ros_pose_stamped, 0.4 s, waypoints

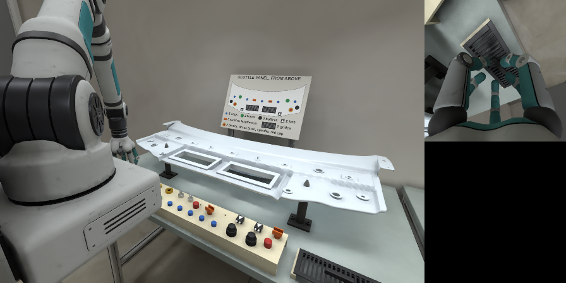R 400 372 84, 0 0 -100, 1 100 0, 42, tips 0 -29 147, 27 -9 146, 17 23 146, -17 23 146, -27 -9 146. Base. Camera -66 -357 485, 80 50 -33, 53 -85 1
pose: {position: {x: 0.4004, y: 0.3719, z: 0.0844}, orientation: {x: -0.003, y: -1.000, z: -0.002, w: 0.001}}
gripper: {position: 0.0417}
thumb: {thumb_x: 0.0000, thumb_y: -0.0288, thumb_z: 0.1466}
index: {index_x: 0.0271, index_y: -0.0086, index_z: 0.1462}
middle: {middle_x: 0.0171, middle_y: 0.0232, middle_z: 0.1461}
ring: {ring_x: -0.0171, ring_y: 0.0232, ring_z: 0.1463}
little: {little_x: -0.0274, little_y: -0.0085, little_z: 0.1462}
base: {forward: 0.0000, left: 0.0000, turn_left: 0.000}

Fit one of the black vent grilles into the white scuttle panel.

pose: {position: {x: 0.3987, y: 0.3665, z: 0.0381}, orientation: {x: -0.007, y: -1.000, z: -0.001, w: 0.002}}
gripper: {position: 0.0422}
thumb: {thumb_x: 0.0000, thumb_y: -0.0291, thumb_z: 0.1465}
index: {index_x: 0.0272, index_y: -0.0085, index_z: 0.1462}
middle: {middle_x: 0.0173, middle_y: 0.0235, middle_z: 0.1462}
ring: {ring_x: -0.0173, ring_y: 0.0233, ring_z: 0.1462}
little: {little_x: -0.0280, little_y: -0.0085, little_z: 0.1462}
